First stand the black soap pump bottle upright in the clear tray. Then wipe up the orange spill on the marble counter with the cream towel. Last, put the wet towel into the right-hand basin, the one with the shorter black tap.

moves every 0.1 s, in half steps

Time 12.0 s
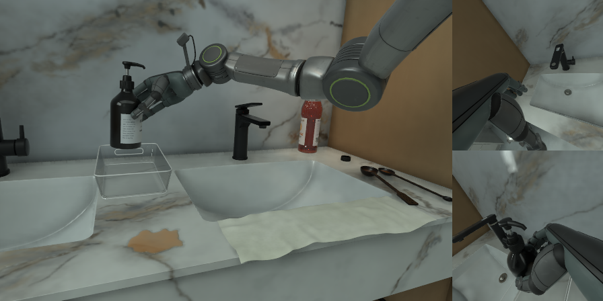C515 R441522428440562449436500577065t516515648i525598649m504598649r485591644l467594630e561495386 L409467321500600500591500459114t518513647i525376648m505376649r485375645l467377622e463476262

hold
Rt504535493i499480497m501488498
hold
hold
hold
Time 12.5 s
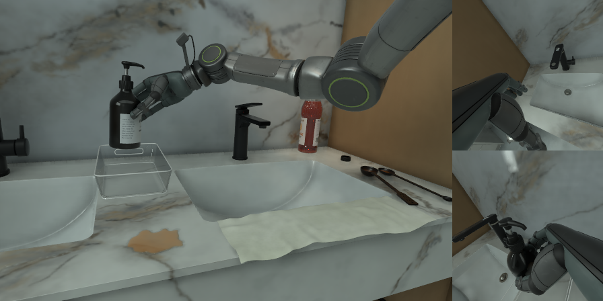C515 R441522428440561449435500576065t517515648i525598649m504598649r485591644l467594630e561495386 L409467321500600500591500459114t518513647i525376648m505376649r485375645l467377622e463476262

hold
hold
hold
R502510496
R503528498
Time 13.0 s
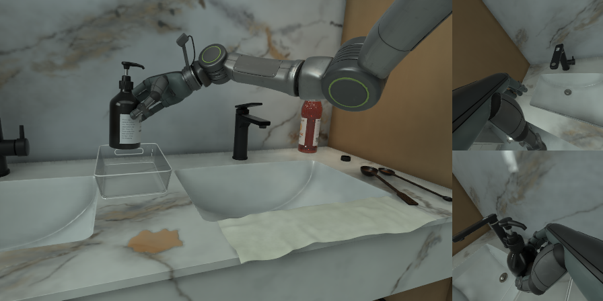C515 R441523428440561449435500576065t517515648i525598649m504598649r485591644l467594630e561495386 L409467321500600500591500459114t518513647i525376648m505376649r485375645l467377622e463476262

R503550495
R503562495
R505564493
R505560493
R506550495
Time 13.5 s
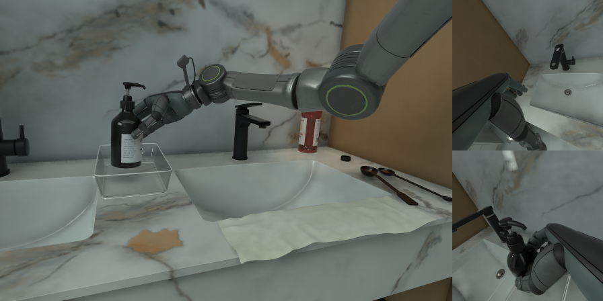C515 R441535428440561449435500576065t517515648i525598649m504598649r485591644l467594630e559499383 L409467321500600500591500459114t518513647i525376648m505376649r485375645l467377622e463476262

R503538498
R503530498
R503524498
R502514496
hold
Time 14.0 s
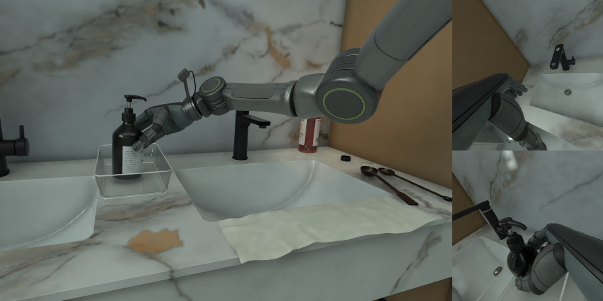C515 R441541428440561449435500576065t517515648i525598649m504598649r485591644l467594630e557500381 L409467321500600500591500459114t518513647i525376648m505376649r485375645l467377622e463476262

hold
hold
R502496496t503527496i499485499m501491499
Rt501509500i499495500m500497500r500499500
Rt500499500i500501500m500501500r500501500
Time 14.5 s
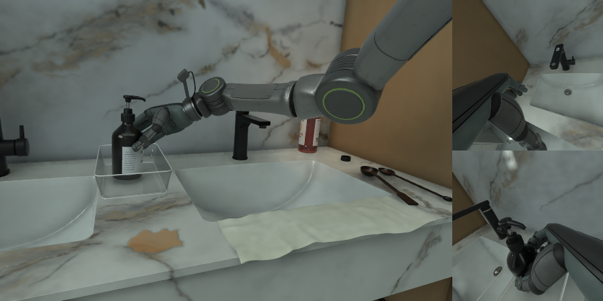C515 R441541428440561449435500576067t517514648i525598649m504598650r485591644l467594630e557501381 L409467321500600500591500459114t518513647i525376648m505376649r485375645l467377622e463476262

Rl500501500
Ri500501500m500501500r500502500l500502500
Rt500500499m500501500
Rt500498500i500503500m500503500r500503500l500504500
Rt501493500i500507500m500506500r500508500l500507500
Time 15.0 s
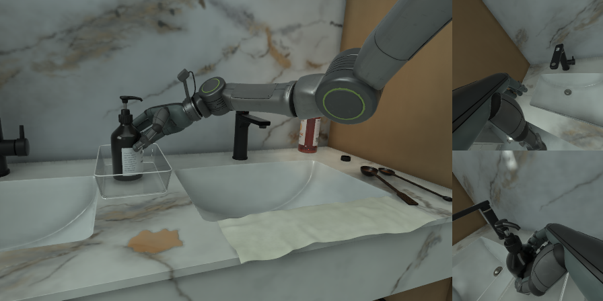C515 R441541428440561449435500576072t517511648i525602649m504601649r485594644l467597630e557501381 L409467321500600500591500459114t518513647i525376648m505376649r485375645l467377622e463476262

Rt501490500i500510500m500509500r500514500l501510500
Rt501490500i500510500m500510500r500515500l501510499
Rt500491500i500509500m500511500r501513500l501509498
Rt500491500i500509500m500511500r501511500l500509497
Rt500491500m500510499r500510500l499510496
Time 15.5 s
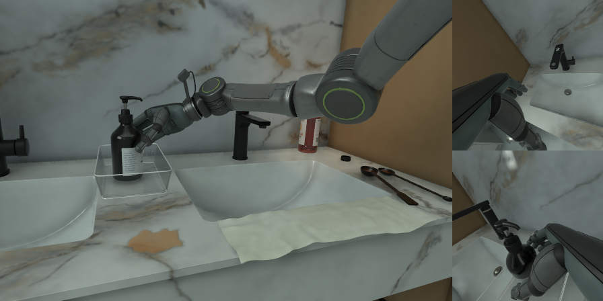C515 R441541428440561449435500576105t518496648i525618649m504618650r485616645l468614627e557500381 L409467321500600500591500459114t518513647i525376648m505376649r485375645l467377622e463476262

Ri500505499m501505499
Rt500498500i500501500m501501500r500503500
Rl500502499
R503496498i500499500m500499500
R512486506
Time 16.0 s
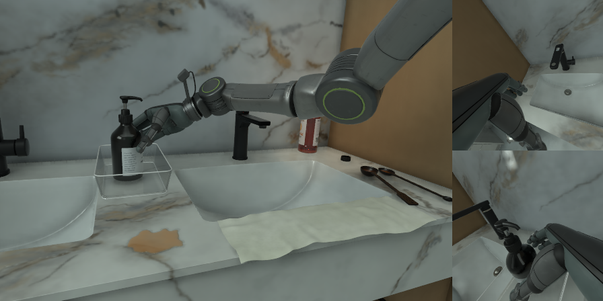C515 R442541428440561449435500576110t518492648i525620649m505620649r485620645l467619624e557501381 L409467321500600500591500459114t518513647i525376648m505376649r485375645l467377622e463476262

R526472517
R546448535
R566430548502498499500
R581418558504496499500
R594416558509492495500
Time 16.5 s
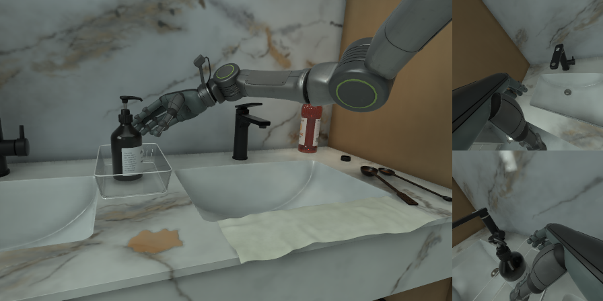C515 R452531436441562449435500576110t518492648i525620649m505620649r485620645l467619624e564495386 L409467321500600500591500459114t518513647i525376648m505376649r485375645l467377622e463476262

R603420544517482492500
R610430520524474489500
R609446490530466486500
R605462465532462485500
R598480443530460486500
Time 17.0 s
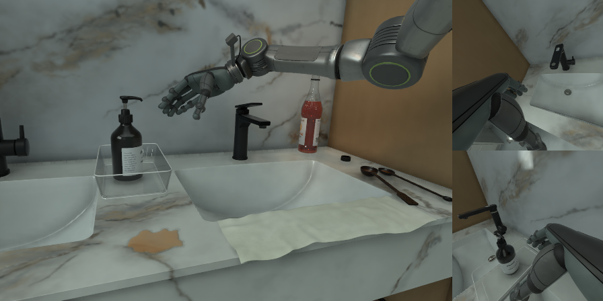C515 R473521438455575452422493562110t518492648i525620649m505620649r485620645l467619624e582485394 L409467321500600500591500459114t518513647i525376648m505376649r485375645l467377622e463476262

R594496429529458488500
R594510416527456489500
R593518409527456489500
R593526399525456490500
R590532391525454490500
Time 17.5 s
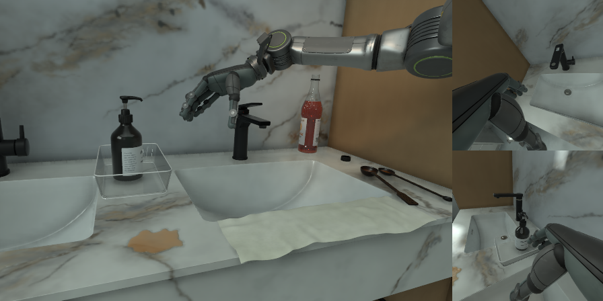C515 R492524423474587458407490536110t518492648i525620649m505620649r485620645l467619624e601479393 L409467321500600500591500459114t518513647i525376648m505376649r485375645l467377622e463476262

R592536387524454491500
R592538387522454493500
R595540387522454495500
R596540386522454495500
R600538388523454497500
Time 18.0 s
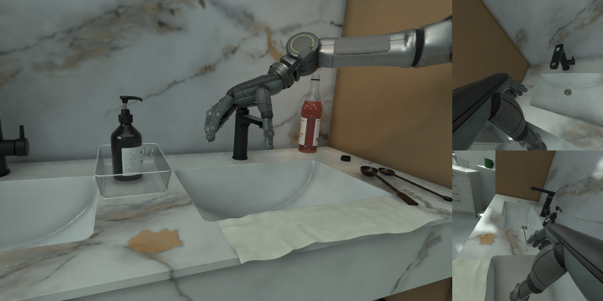C515 R510532402489594467401490505110t518492648i525620649m505620649r485620645l467619624e618475389 L409467321500600500591500459114t518513647i525376648m505376649r485375645l467377622e463476262

R604536393523454497500
R606532401524454499500
R605528407524454499500
R605522417524454499500
R606520424524454499500
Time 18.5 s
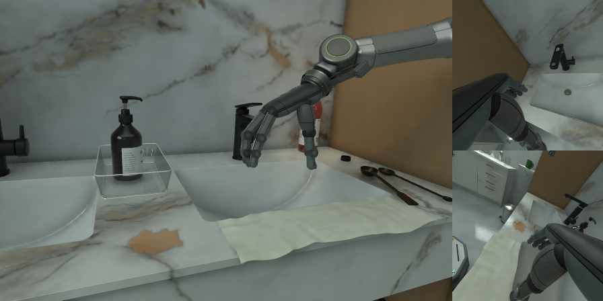C515 R531538385498598482404493473110t518492648i525620649m505620649r485620645l467619624e633466384 L409467321500600500591500459114t518513647i525376648m505376649r485375645l467377622e463476262

R600516436524458499500
R590512447523460497500
R574508462519468498500
R556506474514474499500
R534504486
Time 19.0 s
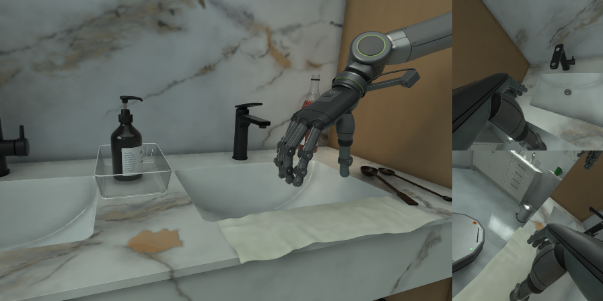C515 R547541378501600496413499451110t518492648i525620649m505620649r485620645l467619624e642454382 L409467320500600500591500459114t518513647i525376648m505376649r485375645l467377622e463476262

R519502492504492499500
hold
R503498498
hold
hold
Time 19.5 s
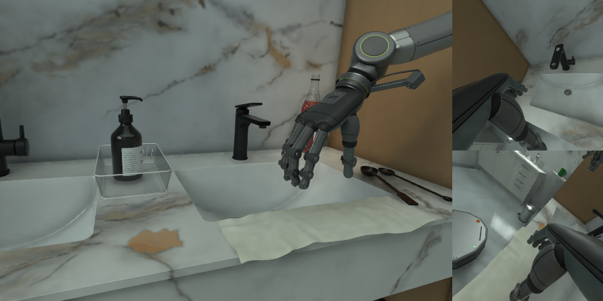C515 R548541378501600497414500449110t518492648i525620649m505620649r485620645l467619624e643452382 L409467321500600500591500459114t518513647i525376648m505376649r485375645l467377622e463476262

hold
hold
hold
R500500497
hold
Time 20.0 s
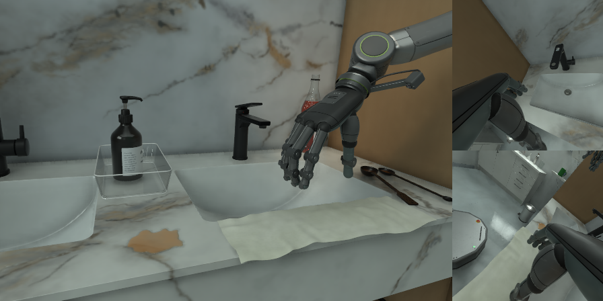C515 R548542378502600497414500449110t518492648i525620649m505620649r485620645l467619624e643452382 L409467321500600500591500459114t518513647i525376648m505376649r485375645l467377622e463476262

hold
hold
hold
R502514496
R502534496
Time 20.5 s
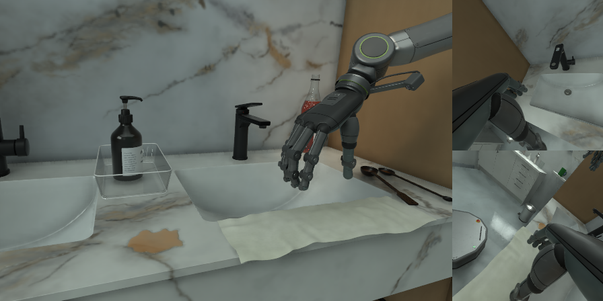C515 R548543377502600497414500449110t518492648i525620649m505620649r485620645l467619624e643453382 L409467321500600500591500459114t518513647i525376648m505376649r485375645l467377622e463476262

R502556496
R501570494
R501568494
R499558496
R500544497
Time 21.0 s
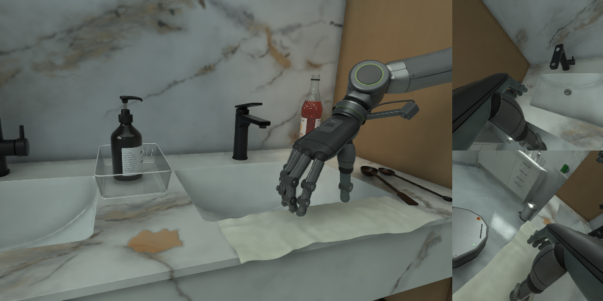C515 R548555377501600497414500449110t518492648i525620649m505620649r485620645l467619624e644472374 L409467321500600500591500459114t518513647i525376648m505376649r485375645l467377622e463476262

R500534497
R500530497
R502526496
R502518496
hold
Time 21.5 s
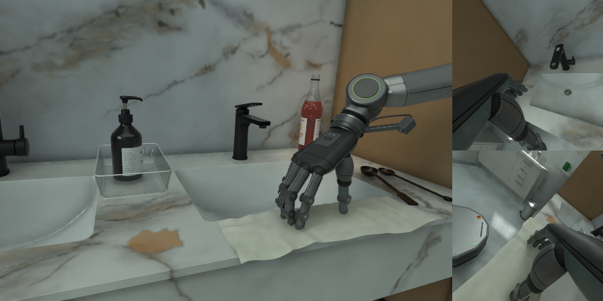C515 R548561377502600497414500449110t518492648i525620649m505620649r485620645l467619624e643479370 L409467321500600500591500459114t518513647i525376648m505376649r485375645l467377622e463476262

hold
R502500499
hold
hold
Rt500502500i500497500m500497500r500498500l500499501
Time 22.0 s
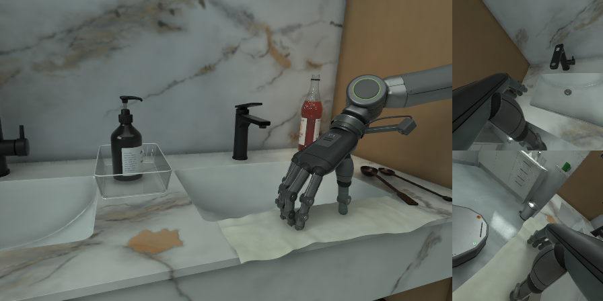C515 R548561377501600497414499449110t518492648i525620649m505620649r485620645l467619624e643480369 L409467321500600500591500459114t518513647i525376648m505376649r485375645l467377622e463476262

Rt500505500i500494500m500494500r500495500l500496502
hold
Rt500505500i500495500m500494501r500495500l500498501
Rt500505500i500494500m500494501r500495500l500497501
Rt500505500i500494500m500494501r500495500l500496502
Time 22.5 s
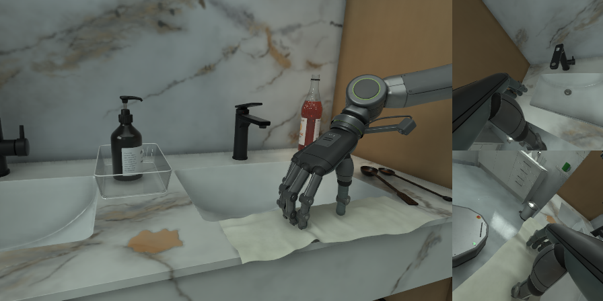C515 R548561377501600497414499449094t518500648i525610649m505613649r485612645l467614627e643480369 L409467320500600500591500459114t518513647i525376648m505376649r485375645l467377622e463476262

Rt500505500i500494500m500495500r500495500l500498501
Rt500504500i500494500m500495500r500495500l500498501
Rt500504500i500494500m500495500r500495500l500497501
Rt500504500i500494500m500495500r500495500l500496502
Rt500504500i500494500m500495500r500495500
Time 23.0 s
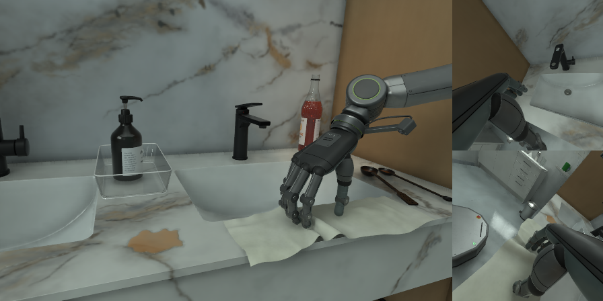C515 R548561377501600497414499449080t518506648i525600649m505607649r485604645l467610629e643479369 L409467321500600500591500459114t518513647i525376648m505376649r485375645l467377622e463476262

Rt500504500i500494500m500495500r500495500l500496501
Rt500505500i500495500m500495501r500495500l500495501
Ri500495500m500495501r500495500l500497500
Rt500505500i500495500m500495500r500495500
Rt500505500i500495500m500495500r500495500l499503498
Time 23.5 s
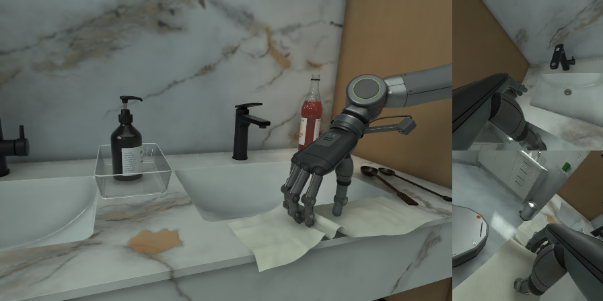C515 R548561377501600497414499449067t518512648i525592649m505600649r485596645l468599632e643479369 L409467320500600500591500459114t518513647i525376648m505376649r485375645l467377622e463476262

Ri500495500m500495500r500495500l499504498
Rt500505500i500495500m499495500r500495500l499504498
Rt500505500i500495500m499496500r500495500l499508498
Rt500505500i500495500m500496500r500495500
Rt500505500i500495500m500496501r500495500l499507498
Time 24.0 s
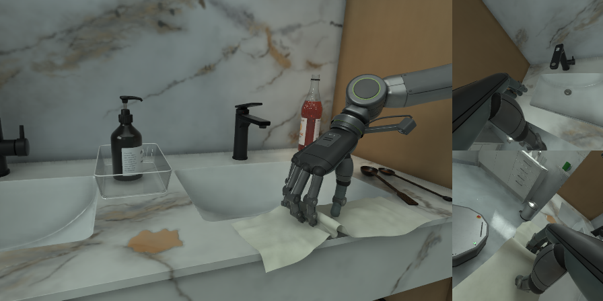C515 R548561377501600497414500449054t518517648i525585649m505593648r485589645l467606630e643479369 L409467321500600500591500459114t518513647i525376648m505376649r485375645l467377622e463476262

Rt500505500i500495500m500496501r500495500
Rt500505500i500495500m500496500r500495500
Rt500505500i500495500m500495500r500495500
Rt500504500i500495500m500495500r500495500
Rt500504500i500495500m500496500r500495500
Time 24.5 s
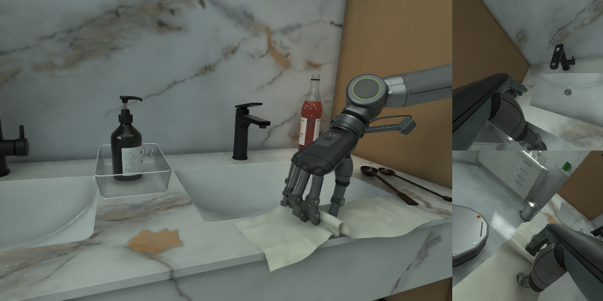C515 R548561377502600497414500449041t518523648i525577649m505586649r486581645l467606630e643479369 L409467321500600500591500459114t518513647i525376648m505376649r485375645l467377622e463476262

R500500497t500504500i500495500m500496500r500495500
Rt500505500i500495500m500496500r500495500
Rt500505500i500495500m500496501r500495500
Rt500505500i500495500m500496501r500495500
Rt500505500i500495500m500496500r500495500
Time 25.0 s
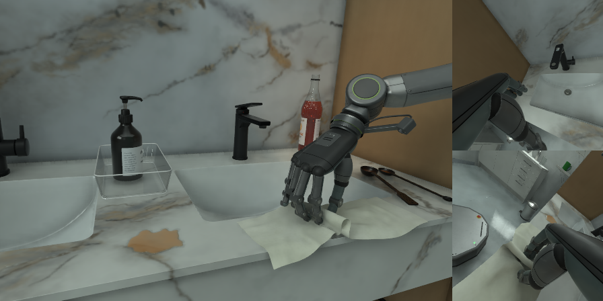C515 R548561377502600497414500449028t518529648i525569649m505579649r486573645l467606630e643479369 L409467320500600500591500459114t518513647i525376648m505376649r485375645l467377622e463476262

Rt500505500i500494500m500495500r500495500
Rt500505500i500494500m500495500r500495500
Rt500505500i500494500m500495500r500495500
Rt500505500i500494500m500495500r499495500
Rt500505500i500494499m500495500r499495500
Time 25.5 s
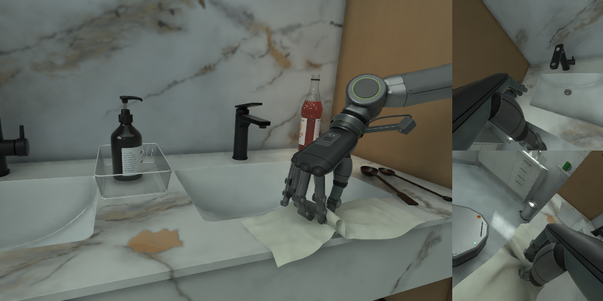C515 R548561377502600497414500449013t518535648i525561650m505572649r485565645l467606630e643479369 L409467320500600500591500459114t518513647i525376648m505376649r485375645l467377622e463476262

Rt500506500i500495499m500495500r500495500
Rt500506500m500495500r500494500
Rt500506499m500495500r500494500
Rt500506500m500495500
Rt500506500m500495500
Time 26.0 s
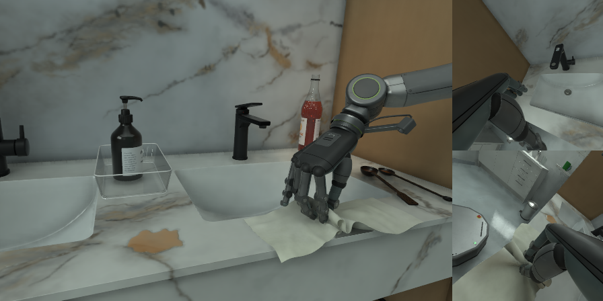C515 R548561377502600497414500449003t517541649i525559649m505564649r485557645l467606630e643479369 L409467321500600500591500459114t518513647i525376648m505376649r485375645l467377622e463476262

R498488497t500501499m500495500
R491468495m500495500
R484442492t501504499i500499500m500500499
R476416489t502520495i499493497m500498498
R466404483t504533487i498485493m500495496l501500500
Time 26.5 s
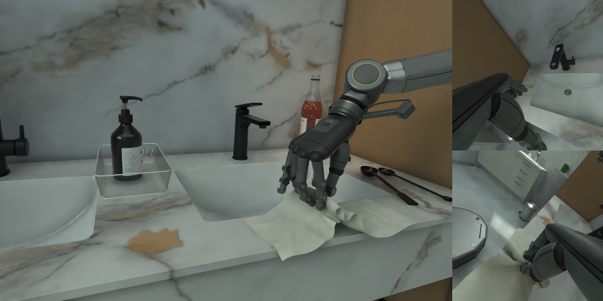C515 R546552376502600497414500449000t517543648i525559649m505560648r485557645l467606630e642474373 L409467321500600500591500459114t518513647i525376648m505376649r485375645l467377622e463476262

R454400480t505541481i498480490m501491495
R433412476i498479490
R409426475m501492496
R387448470
R370466465i497478490
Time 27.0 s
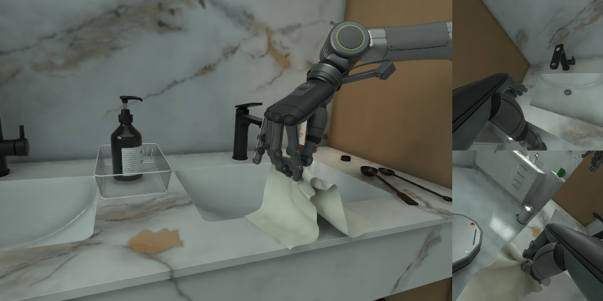C515 R530538372502600497414500449000t517546648i526560650m505560648r485557645l467605630e634470382 L409467321500600500591500459114t518513647i525376648m505376649r485375645l467377622e463476262

R363482462
R359490463
R362492464
R366492463
R383494465
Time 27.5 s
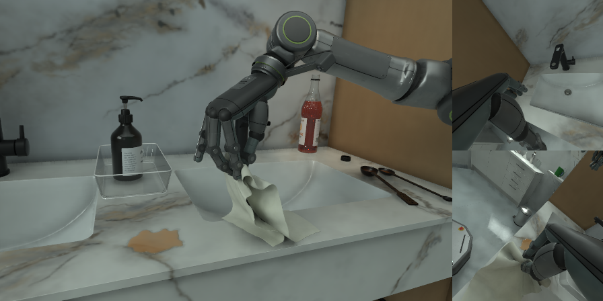C515 R504536365502600497414500450000t517546648i526560650m505560648r485557645l467605630e607500376 L409467321500600500591500459114t518513647i525376648m505376649r485375645l467377622e463476262

R405496470
R435498480
hold
hold
hold
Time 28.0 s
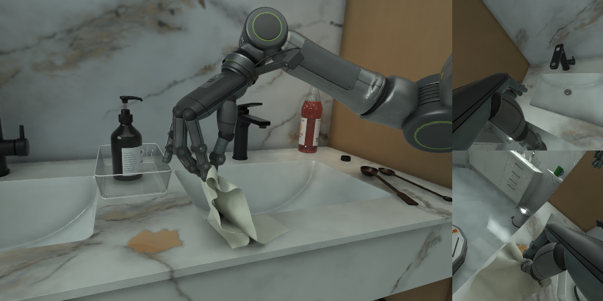C515 R493536362502600497414500449000t517546648i526560650m505560648r485557645l467605630e591510371 L409467321500600500591500459114t518513647i525376648m505376649r485375645l467377622e463476262

hold
L500498497
hold
hold
hold
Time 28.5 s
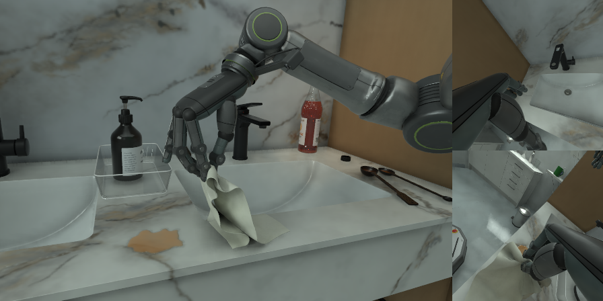C515 R493536362502600497414500449000t517546648i526560650m505560648r485557645l467605630e591510371 L409467321500600500591500459114t518513647i525376648m505376649r485375645l467377622e463476262

R488516491
R475534484
R457556475
R446572471
R437578468
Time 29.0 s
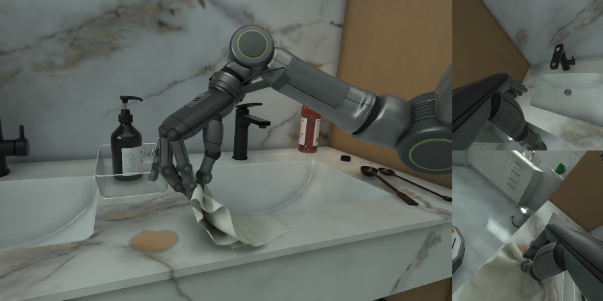C515 R487545359502600497414500450000t517546648i526560650m505560648r485557645l467605630e585517363 L409467321500600500591500459114t518513647i525376648m505376649r485375645l467377622e463476262

R434580468
R431576468
R427568466
R420550464
R416530464
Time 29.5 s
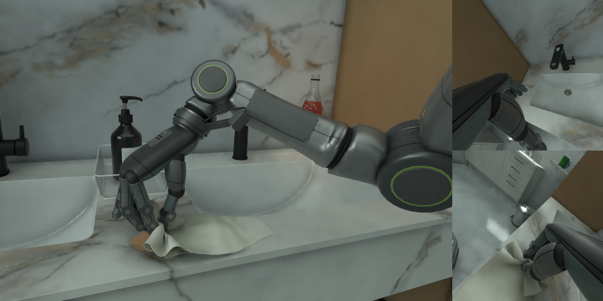C515 R472559353502600497414500449000t517546648i526560650m505560648r485557645l467605630e571527348 L409467321500600500591500459114t518513647i525376648m505376649r485375645l467377622e463476262

R413514464
R420506469
R451502493
R492502519
R536502533
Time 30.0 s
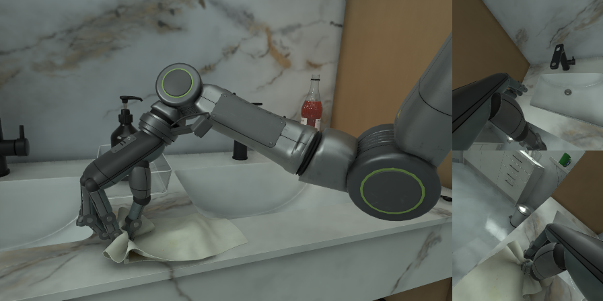C515 R462560351502600497414500449000t517546648i526560650m505560648r485557645l467605630e558528343 L409467320500600500591500459114t518513647i525376648m505376649r485375645l467377622e463476262

R566502529
R584502510
R589502491
R582502466
R565502446
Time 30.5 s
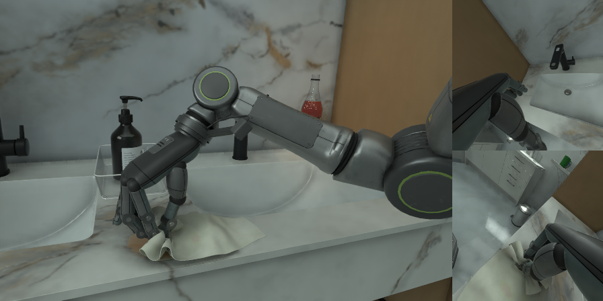C515 R476561351501600497414500449000t517546648i526560650m505560648r485557645l467605630e572528346 L409467321500600500591500459114t518513647i525376648m505376649r485375645l467377622e463476262

R526504439
R488504446
R456504476
R445504511
R456502545
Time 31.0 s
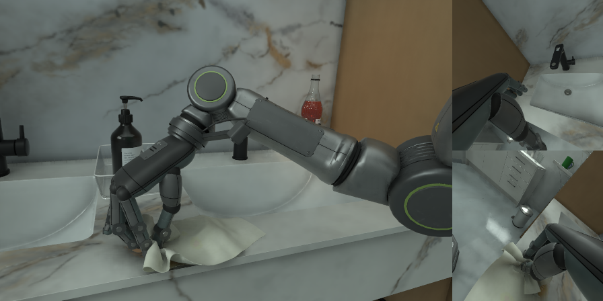C515 R472561346502600497414500449000t517546648i526560650m505560648r485557645l467605630e570530339 L409467320500600500591500459114t518513647i525376648m505376649r485375645l467377622e463476262

R480502569
R512502577
R539504576
R563502557
R576502535
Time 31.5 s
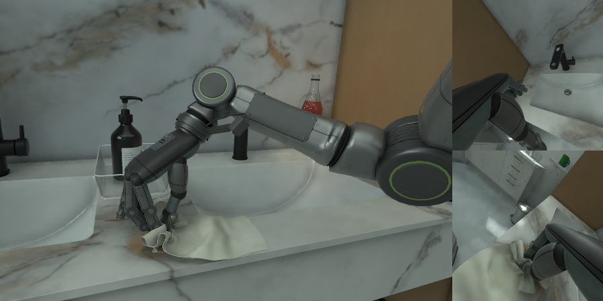C515 R476561359501600497414500449000t517546648i526560650m505560648r485557645l467605630e571525351 L409467321500600500591500459114t518513647i525376648m505376649r485375645l467377622e463476262

R563502496
R537502463
R496502447
R462500446
R432498459
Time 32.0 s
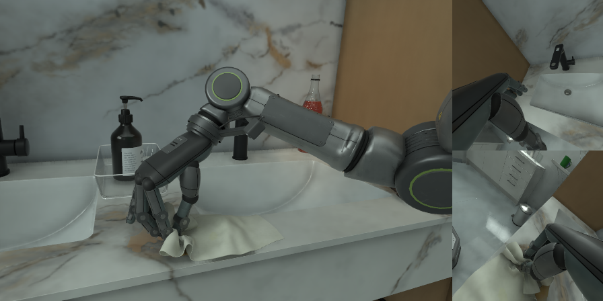C515 R478561353501600497414500449000t517546648i526560650m505560648r485557645l467605630e577527348 L410467321500600500591500459114t518513647i525376648m505376649r485375645l467377622e463476262

R416496474
R411498497
R416500516
R444498536
R480496549
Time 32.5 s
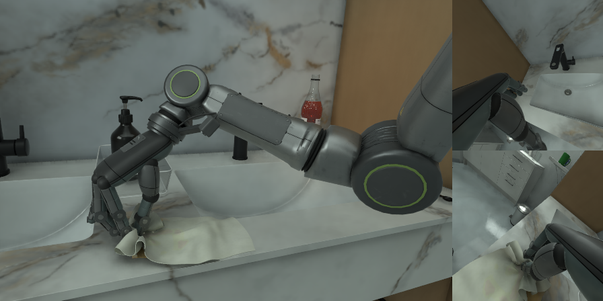C515 R463561355502600497414500449000t517546648i526560650m505560648r485557645l467605630e560527346 L409467321500600500591500459114t518513647i525376648m505376649r485375645l467377622e463476262

R525498539
R558498515
R568500480
R559500449
R533500426
